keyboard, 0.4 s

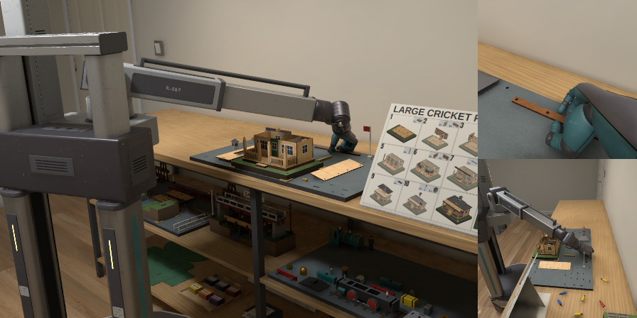R 332 539 1940, -30 90 31, 73 0 68, 4, tips 17 31 104, 18 64 105, 6 36 86, -9 31 78, -18 33 70. Base. Camera 550, -1 27 96, 100 5 0

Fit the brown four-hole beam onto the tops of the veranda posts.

> f1 x4 thumb 0 3 0 index 1 -5 -1
